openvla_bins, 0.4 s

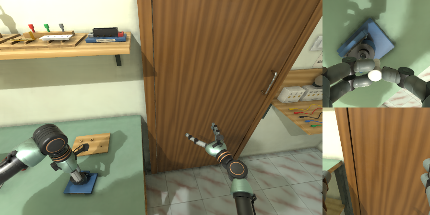R 198 117 723, -36 -53 77, 93 -26 26, 126, tips 0 -75 146, 12 74 147, -12 74 147. L -337 272 587, -3 76 65, 71 47 -52, 8, tips 0 14 129, 12 -10 130, -12 -12 131. Base. Camera 699, 0 -78 -63

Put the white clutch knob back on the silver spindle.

128 128 128 128 128 128 255 128 128 128 128 128 128 128 128 128 117 116 133 128 128 128 0 128 127 128 128 129 128 128 129 128 128 128 128
